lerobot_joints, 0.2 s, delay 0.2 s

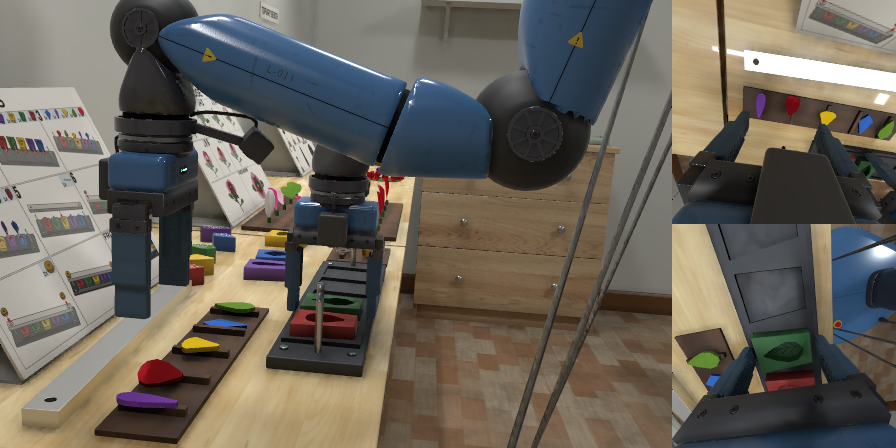R joints -35 -2 100 0 -98 -55, 360 -18 754, 0 0 -100, -100 0 0, 84. L joints 0 10 98 0 -108 0, 495 215 825, 0 0 -100, 0 -100 0, 94. Torso joints 670. Camera 264 846 1016, 11 -98 -19, -99 -12 5
{"right_j1.pos": -35.3, "right_j2.pos": -2.2, "right_j3.pos": 100.2, "right_j4.pos": -0.1, "right_j5.pos": -98.1, "right_j6.pos": -54.6, "right_grip.pos": 89, "left_j1.pos": -0.2, "left_j2.pos": 10.4, "left_j3.pos": 97.9, "left_j4.pos": 0.0, "left_j5.pos": -108.3, "left_j6.pos": 0.1, "left_grip.pos": 100, "t1.pos": 669.7}

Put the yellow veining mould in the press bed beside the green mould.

{"right_j1.pos": -30.9, "right_j2.pos": -2.5, "right_j3.pos": 105.6, "right_j4.pos": -0.1, "right_j5.pos": -103.2, "right_j6.pos": -59.1, "right_grip.pos": 89, "left_j1.pos": -0.2, "left_j2.pos": 10.4, "left_j3.pos": 97.9, "left_j4.pos": 0.0, "left_j5.pos": -108.3, "left_j6.pos": 0.2, "left_grip.pos": 100, "t1.pos": 669.7}
